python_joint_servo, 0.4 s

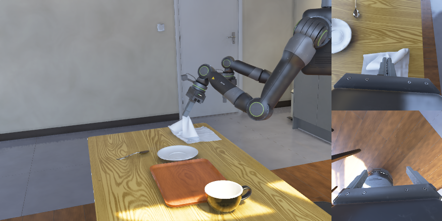R joints 38 5 75 7 -112 9, 596 -201 814, 0 0 -100, 0 -100 0, 110. L joints 26 13 98 -9 -102 43, 592 336 857, 37 35 -86, 68 -73 0, 2. Torso joints 695. Camera -158 1711 1271, 51 -82 -24, -86 -52 -6
right.servo_j([0.666, 0.079, 1.315, 0.122, -1.959, 0.155])
right.gripper.move(0.110)
left.servo_j([0.454, 0.218, 1.710, -0.157, -1.775, 0.743])
left.gripper.move(0.002)
torso.move(0.695)

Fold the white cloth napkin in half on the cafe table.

right.servo_j([0.667, 0.079, 1.313, 0.122, -1.958, 0.155])
left.servo_j([0.362, 0.119, 1.744, -0.254, -1.725, 0.738])
